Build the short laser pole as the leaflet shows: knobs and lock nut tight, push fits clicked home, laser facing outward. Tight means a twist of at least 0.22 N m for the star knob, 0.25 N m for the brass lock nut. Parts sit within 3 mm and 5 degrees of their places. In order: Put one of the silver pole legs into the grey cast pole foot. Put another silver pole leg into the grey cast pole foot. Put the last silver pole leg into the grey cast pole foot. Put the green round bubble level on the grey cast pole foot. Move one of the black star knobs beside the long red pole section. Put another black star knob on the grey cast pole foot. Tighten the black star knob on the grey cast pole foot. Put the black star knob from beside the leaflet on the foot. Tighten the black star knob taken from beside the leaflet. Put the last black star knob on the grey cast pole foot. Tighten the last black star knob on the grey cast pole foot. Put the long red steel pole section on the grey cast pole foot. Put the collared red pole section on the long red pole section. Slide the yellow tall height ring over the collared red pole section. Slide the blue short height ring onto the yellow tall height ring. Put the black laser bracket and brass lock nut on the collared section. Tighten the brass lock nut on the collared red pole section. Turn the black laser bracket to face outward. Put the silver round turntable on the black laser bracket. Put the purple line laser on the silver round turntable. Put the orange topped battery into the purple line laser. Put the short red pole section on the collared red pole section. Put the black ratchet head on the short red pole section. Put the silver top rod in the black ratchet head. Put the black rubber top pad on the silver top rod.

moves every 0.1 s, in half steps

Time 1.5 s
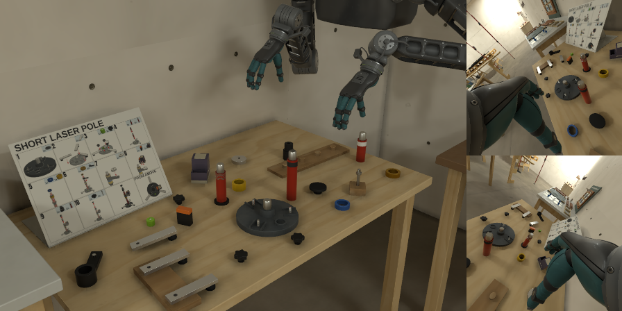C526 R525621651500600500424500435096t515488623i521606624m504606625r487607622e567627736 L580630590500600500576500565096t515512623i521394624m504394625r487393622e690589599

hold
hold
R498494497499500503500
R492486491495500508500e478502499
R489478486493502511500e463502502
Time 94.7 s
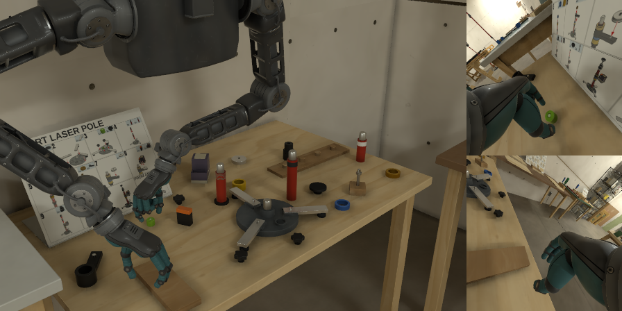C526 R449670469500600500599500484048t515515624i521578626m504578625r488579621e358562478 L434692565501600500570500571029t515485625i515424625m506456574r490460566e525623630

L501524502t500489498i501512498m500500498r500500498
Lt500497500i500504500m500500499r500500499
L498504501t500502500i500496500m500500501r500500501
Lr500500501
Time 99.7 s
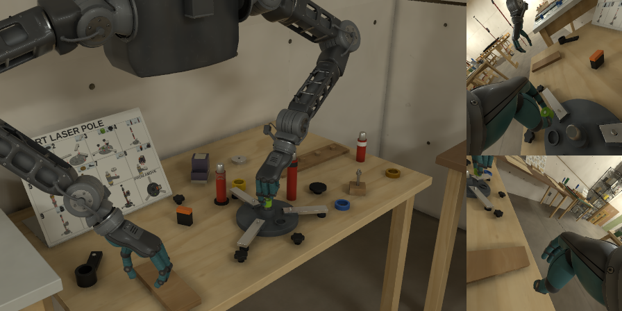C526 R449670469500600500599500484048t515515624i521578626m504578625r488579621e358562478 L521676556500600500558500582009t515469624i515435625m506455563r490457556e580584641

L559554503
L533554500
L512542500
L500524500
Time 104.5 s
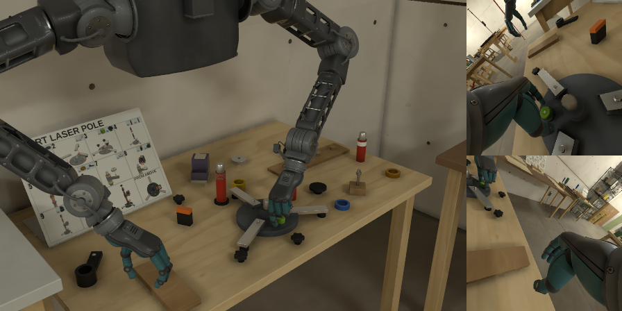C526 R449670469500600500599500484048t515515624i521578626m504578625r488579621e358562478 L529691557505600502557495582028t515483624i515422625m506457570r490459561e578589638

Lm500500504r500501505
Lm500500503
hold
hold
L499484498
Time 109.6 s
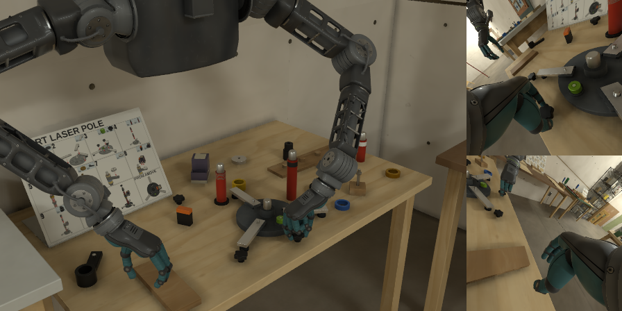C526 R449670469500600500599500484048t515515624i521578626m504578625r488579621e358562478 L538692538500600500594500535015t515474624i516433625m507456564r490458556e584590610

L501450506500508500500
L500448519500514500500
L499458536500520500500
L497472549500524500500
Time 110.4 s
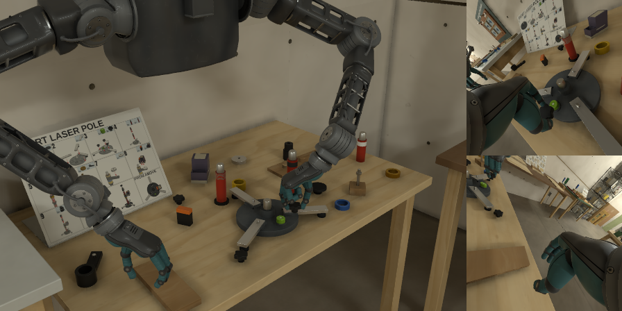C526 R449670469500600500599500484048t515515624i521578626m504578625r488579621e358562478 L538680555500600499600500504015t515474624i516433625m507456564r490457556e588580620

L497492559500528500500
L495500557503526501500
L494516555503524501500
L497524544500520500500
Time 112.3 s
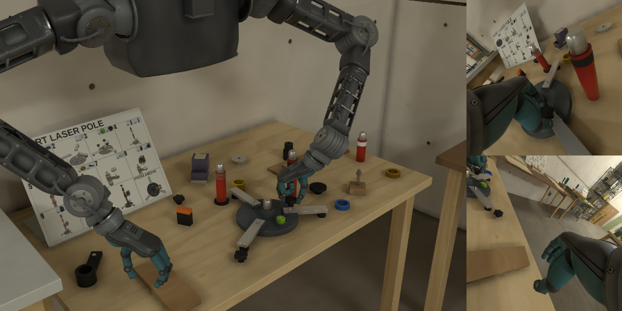C526 R449670469500600500599500484048t515515624i521578626m504578625r488579621e358562478 L537685571500600500598500480015t516474624i516433625m507455563r490456556e588580624

L500506500
L500508500
L500508500
L500500500
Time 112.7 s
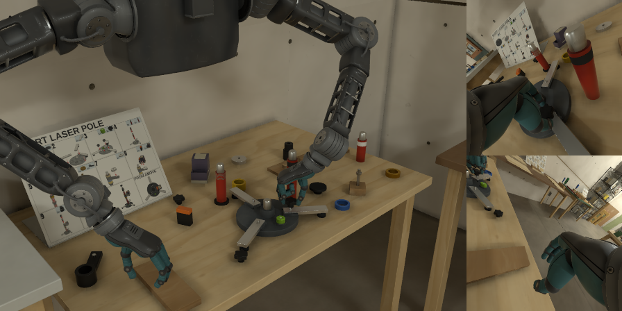C526 R449670469500600500599500484048t515515624i521578626m504578625r488579621e358562478 L537686571500600500598500480015t516474624i516433625m507455563r490456556e587580624

hold
hold
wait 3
Lt501490498i501510498
Lt500497499i500503499m500500501r500500501
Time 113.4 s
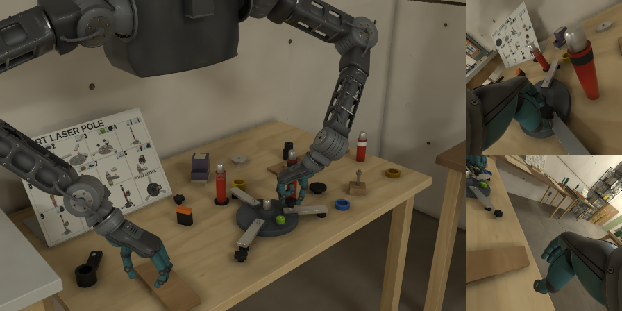C526 R449670469500600500599500484048t515515624i521578626m504578625r488579621e358562478 L537686571500600500598500480016t516475624i516433625m507455563r490456556e588580624

Lt500504500i500496500m500500502r500501502
Lt500504500i500496500m500500503r500501503
Lt501503500
Lt502502500i499498500m500500502r500500502
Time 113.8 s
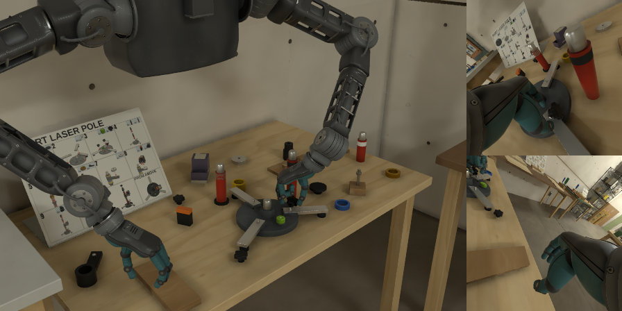C526 R449670469500600500599500484048t515515624i521578626m504578625r488579621e358562478 L537686571500600500598500480022t516478624i516429625m507455566r490457559e588580624

Lm500500502
Lt501499500i499501500r500500501
Lt500494499i500506499m500500502r500500501
Lt500489499i501511499
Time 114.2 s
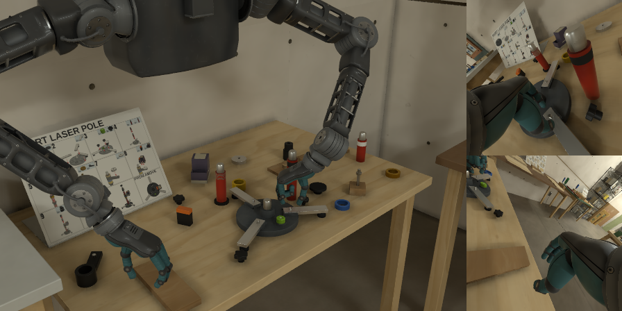C526 R449670469500600500599500484048t515515624i521578626m504578625r488579621e358562478 L537686571500600500598500480017t517475624i515432625m507455568r490457560e588580624

Lt500487498i502513498
Lt498491498r500500501
Lt497495499i502505499
Lt496498500i503502499
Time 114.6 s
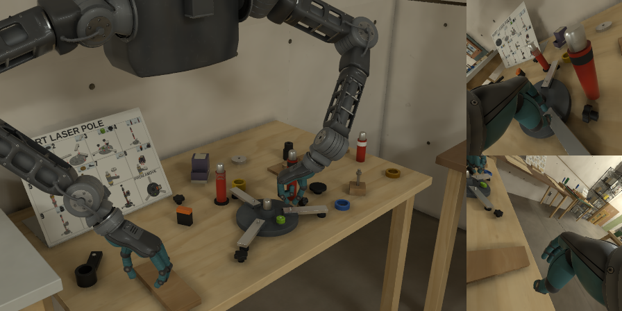C526 R449670469500600500599500484048t515515624i521578626m504578625r488579621e358562478 L537686571500600500598500480001t515465622i517443623m507455568r490457561e588580624

Lt495498500i504502499m500500501
Lt495497500i505502499
Lt494496500i505502500
Lt495496500i505503500
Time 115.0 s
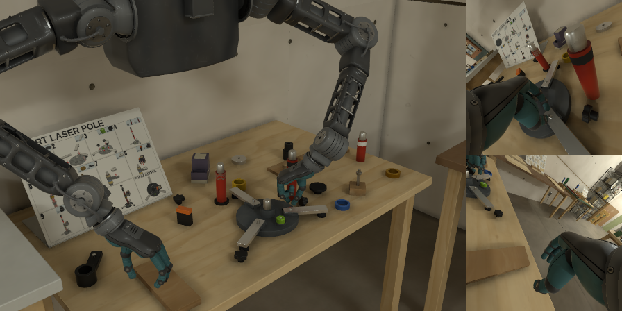C526 R449670469500600500599500484048t515515624i521578626m504578625r488579621e358562478 L537686571500600500598500480000t508461622i524445622m507455569r490457561e588580624

Lt496496501i504503501
Lt497496501i502503500
Lt492508502i506493503
Lt491511501i507490502
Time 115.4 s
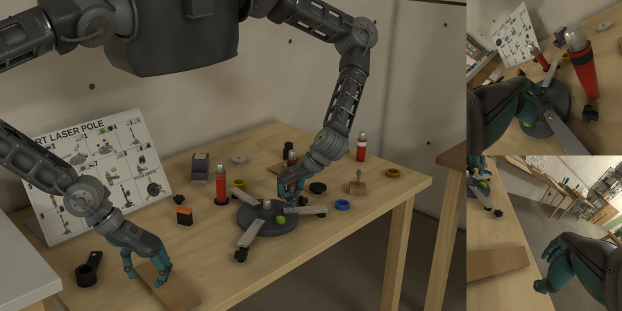C526 R449670469500600500599500484048t515515624i521578626m504578625r488579621e358562478 L537686571500600500598500480000t501463624i530443624m507455569r490457561e588580624

Lt493510500i506491501
Lt501509500i499492500
Lt511510500i491491500
Lt517509500i484492500
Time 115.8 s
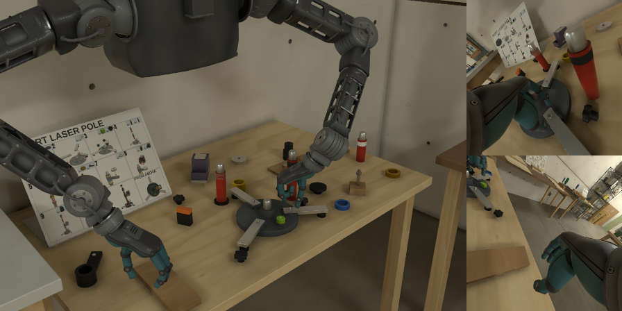C526 R449670469500600500599500484048t515515624i521578626m504578625r488579621e358562478 L537686571500600500598500480017t504475625i527432625m507455569r490457561e588580624

Lt517506500i485495500
Lt510499500i491502500
Lt504492499i498508499
Lt501487498i501513498
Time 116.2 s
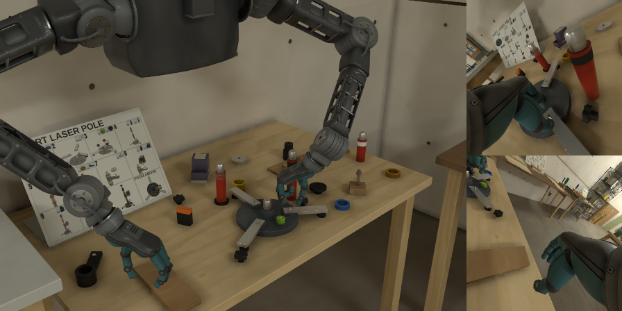C526 R449670469500600500599500484048t515515624i521578626m504578625r488579621e358562478 L537686571500600500598500480014t517473624i515434624m507455569r490457561e588580624

Lt498489498i502511498
Lt497494499
Lt496497499i502503499
Lt496498500i503501500
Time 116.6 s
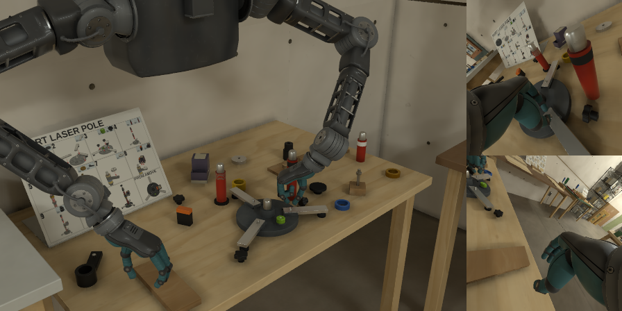C526 R449670469500600500599500484048t515515624i521578626m504578625r488579621e358562478 L537686571500600500598500480000t514464622i518443623m507455569r490457561e588580624

Lt495497500i505501500
Lt494497500i505502500
Lt495496500i505503500
Lt496496500i504504499
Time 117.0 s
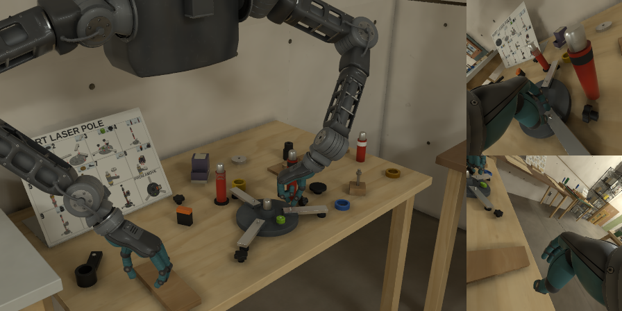C526 R449670469500600500599500484048t515515624i521578626m504578625r488579621e358562478 L537686571500600500598500480000t507461623i524445623m507455569r490457561e588580624

Lt497496501i503504500
Lt492506502i506494503
Lt491509501i507491502
Lt492509500i507491501
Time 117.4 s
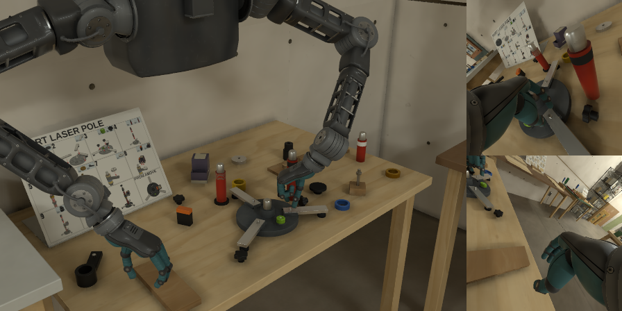C526 R449670469500600500599500484048t515515624i521578626m504578625r488579621e358562478 L537686571500600500598500480003t499466624i532440625m507455569r490457561e588580624

Lt498508500i502493500
Lt507509500i494491500
Lt515510500i486491500
Lt518507500i483494500
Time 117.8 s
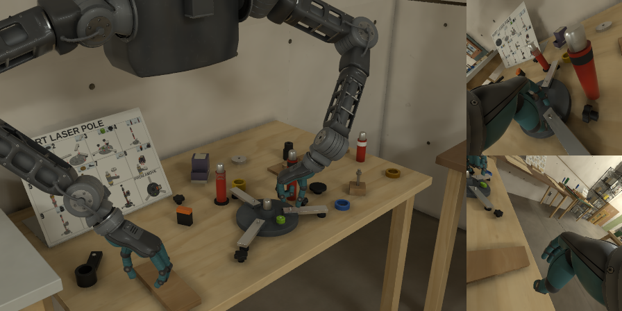C526 R449670469500600500599500484048t515515624i521578626m504578625r488579621e358562478 L537686571500600500598500480019t508476625i523430625m507455569r490457561e588580624

Lt513502500i488499500
Lt506495499i495506499
Lt502489498i500512498
Lt500488498i501513498
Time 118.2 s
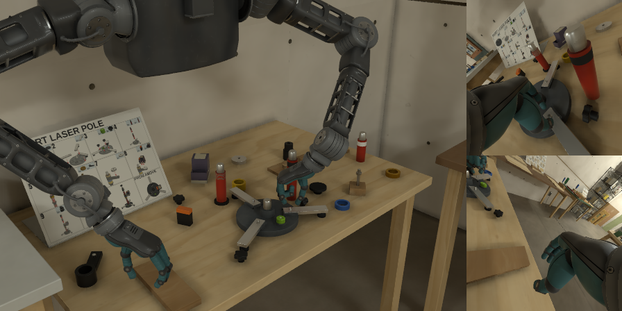C526 R449670469500600500599500484048t515515624i521578626m504578625r488579621e358562478 L537686571500600500598500480010t517471623i515437624m507455569r490457561e588580624

Lt497492499i501509499
Li502504499
Lt496498500i503501500
Lt495497500i504501500
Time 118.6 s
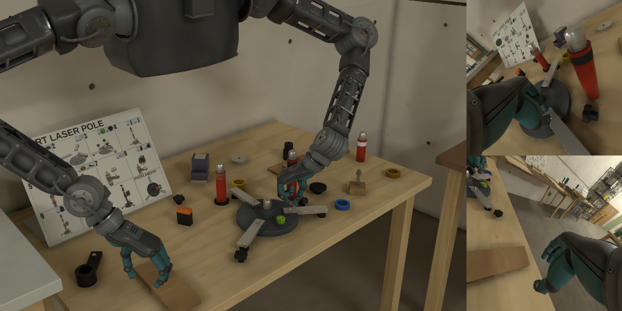C526 R449670469500600500599500484048t515515624i521578626m504578625r488579621e358562478 L537686571500600500598500480001t513465623i518443623m507455569r490457561e588580624

Lt494496500i505502500
Lt494496500i505503500
Lt496496500i505503500
Lt497496500i504503500
